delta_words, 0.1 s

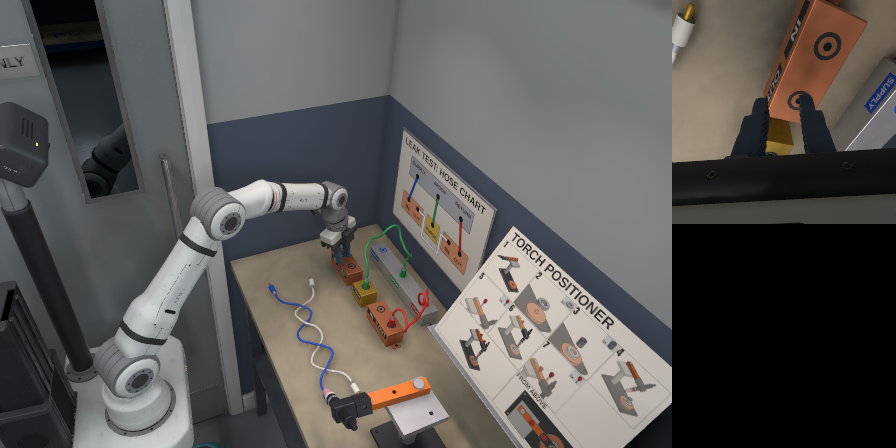R 61 1045 1166, 19 98 -1, 62 -11 77, 26. Camera 1975, 2 62 78, 100 -4 0

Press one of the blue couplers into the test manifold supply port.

R left 33 up 1 near 16 tipaway 7 cw 3 tipleft 8
